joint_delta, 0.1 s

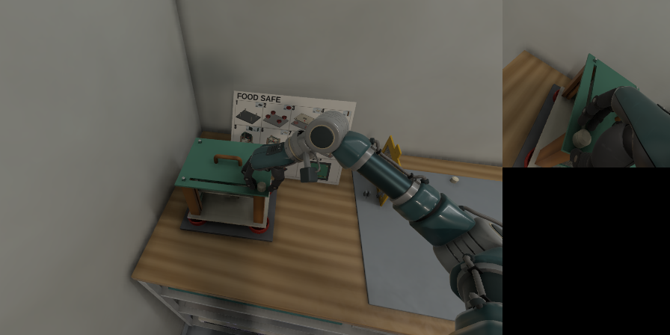R joints 45 45 -44 108 81 -70 -23, 499 -67 232, 0 8 -100, 34 94 8, 32, tips 15 23 124, 24 69 125, 5 71 125, -10 41 59, -21 40 54. Torso joints 847. Base. Head -5 48. Camera 132 -11 716, 66 -5 -75, -8 -100 0

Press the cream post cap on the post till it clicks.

R500501500502500500501501t499500500i500502500m501499501r500500505l500500501 E499501
